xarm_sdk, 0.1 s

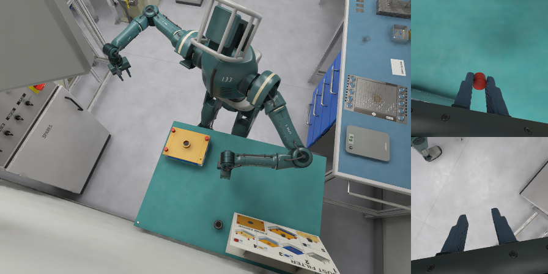R 295 -551 171, 0 0 -100, 94 -35 0, 40. L 381 262 108, 0 0 -100, 88 47 0, 21. Base. Camera 650 416 1251, -29 -29 -91, -62 78 -5
right.set_servo_cartesian([295.2, -551.3, 171.2, 179.9, 0.2, 69.8])
right.set_gripper_position(307)
left.set_servo_cartesian([381.4, 261.8, 107.9, 180.0, -0.2, 118.0])
left.set_gripper_position(159)
base.move(0.0, 0.0, 0.0)

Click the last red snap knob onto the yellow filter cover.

right.set_servo_cartesian([295.2, -551.4, 171.0, 179.9, 0.1, 69.8])
left.set_servo_cartesian([390.6, 198.1, 117.9, 180.0, 0.0, 118.0])
left.set_gripper_position(0)
base.move(-0.1, 0.1, 0.0)
